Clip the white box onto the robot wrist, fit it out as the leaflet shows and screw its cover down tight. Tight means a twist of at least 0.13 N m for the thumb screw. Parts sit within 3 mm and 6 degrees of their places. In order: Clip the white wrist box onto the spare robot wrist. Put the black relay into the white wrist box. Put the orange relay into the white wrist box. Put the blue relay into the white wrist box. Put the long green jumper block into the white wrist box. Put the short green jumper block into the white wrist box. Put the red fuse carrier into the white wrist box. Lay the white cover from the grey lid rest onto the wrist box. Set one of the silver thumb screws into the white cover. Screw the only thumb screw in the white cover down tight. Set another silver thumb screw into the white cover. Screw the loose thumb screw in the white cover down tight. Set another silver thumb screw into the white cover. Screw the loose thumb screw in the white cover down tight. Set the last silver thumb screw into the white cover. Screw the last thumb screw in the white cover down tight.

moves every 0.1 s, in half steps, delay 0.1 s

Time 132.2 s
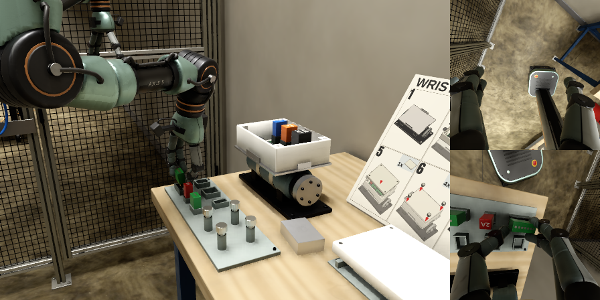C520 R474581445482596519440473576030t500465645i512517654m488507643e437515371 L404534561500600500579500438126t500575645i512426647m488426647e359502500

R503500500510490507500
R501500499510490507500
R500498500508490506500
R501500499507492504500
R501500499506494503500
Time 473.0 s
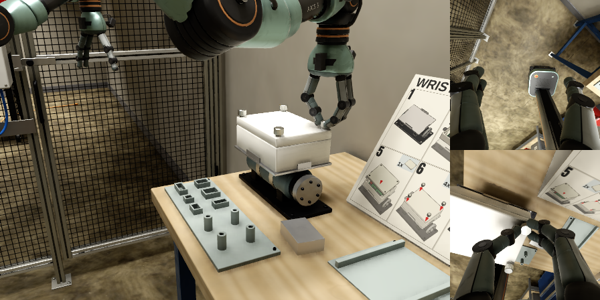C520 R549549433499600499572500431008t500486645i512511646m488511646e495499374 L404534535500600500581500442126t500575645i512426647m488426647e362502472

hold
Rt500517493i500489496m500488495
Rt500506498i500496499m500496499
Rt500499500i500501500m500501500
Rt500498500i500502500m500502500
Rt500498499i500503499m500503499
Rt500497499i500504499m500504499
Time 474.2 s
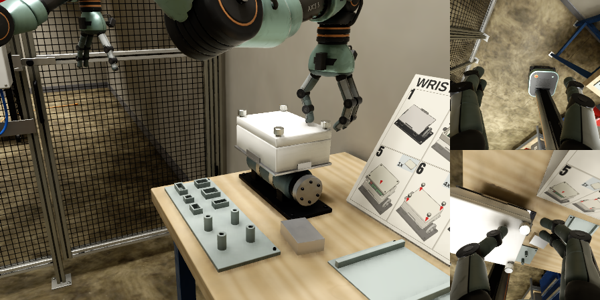C520 R549548432499600499572500430067t500456645i512540647m488540647e495499374 L404534535500600500581500442126t500575645i512426647m488426647e363502473

hold
hold
hold
R497496500
R497492500
R499486499501498499500
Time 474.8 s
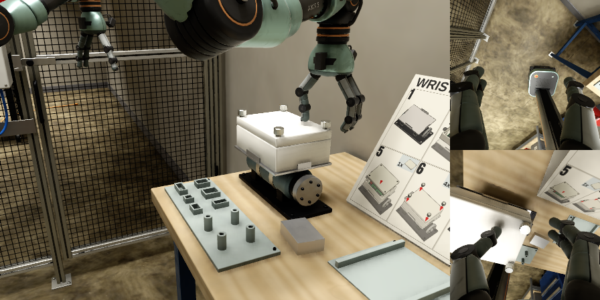C520 R549548432499600499572500430078t500452645i512547646m488547647e495499375 L404534535500600500581500442126t500575645i512426647m488426647e363502473

R499476499501490499500
R497466497500480500500
R497456497500468500500
R497452497500458500500
R495458491500454500500
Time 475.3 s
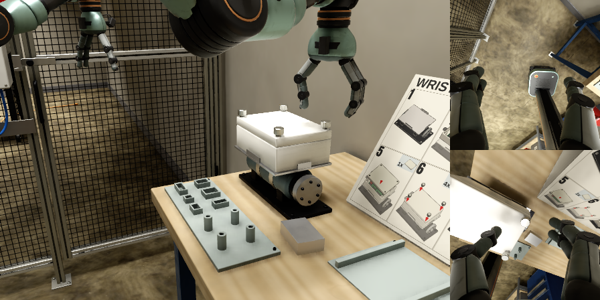C520 R549539432500600499586500449078t500452645i512547646m488547647e497497374 L404534535500600500581500442126t500575645i512426647m488426647e363502472

R492464480500454500500
R489472469499456501500
R487478463499456501500
R485482459500454500500
R484484454500454500500
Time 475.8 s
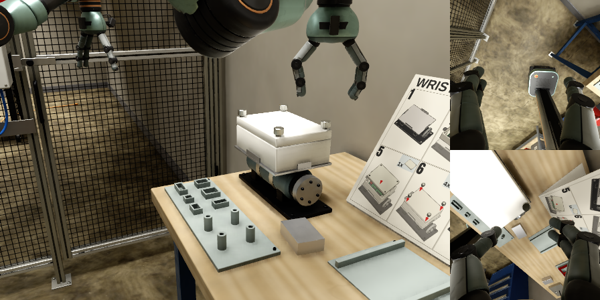C520 R547532425501600499600499491078t500452645i512547646m488547647e499497364 L404534535500600500581500442126t500575645i512426647m488426647e363502473

R483482453500454500500
R485482453500454500500
R485484453500454500500
R483488453499454501500
R483490453499454501500
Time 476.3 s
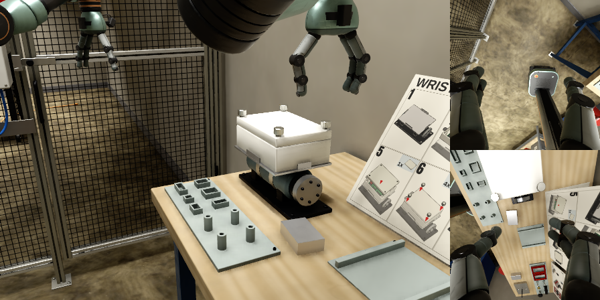C520 R543528412501600499594499535078t500452645i512547646m488547647e502491346 L404534535500600500581500442126t500575645i512426647m488426647e363502473

R483490453500456500500
R483488453500456500500
R484488454501454501500
R485490459501454501500
R487492463500456500500
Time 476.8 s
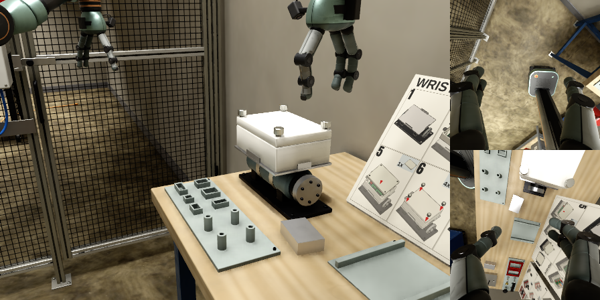C520 R539526400502600500570499572078t500452645i512547646m488547647e508474326 L404533535500600500581500442126t500575645i512426647m488426647e363502473

R489494474499466501500
R492494486499476501500
R495496491500486500500
hold
hold
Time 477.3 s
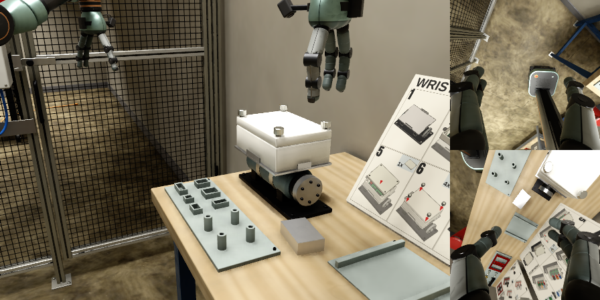C520 R538525396502600500554499584078t500452645i512547646m488547647e510463321 L404534535500600500581500442126t500575645i512426647m488426647e363502473

hold
hold
hold
hold
R496496499
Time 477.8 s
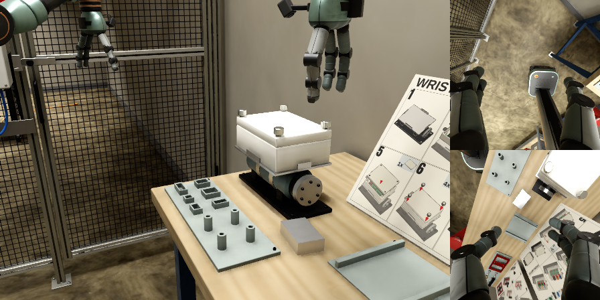C520 R538525396502600500554499584078t500452645i512547646m488547647e510463321 L405534535500600500581500442126t500575645i512426647m488426647e363502473

hold
hold
